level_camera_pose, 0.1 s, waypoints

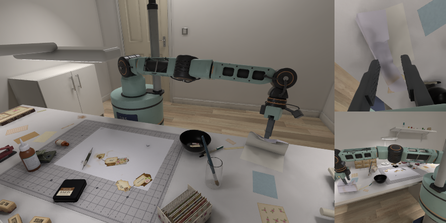R 381 410 572, -14 96 -23, -62 -26 -74, 32. Camera 1231, -1 44 90, 100 3 0
R595602393486596477438474426032

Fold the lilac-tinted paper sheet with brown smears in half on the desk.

R595600395486597483419479445043
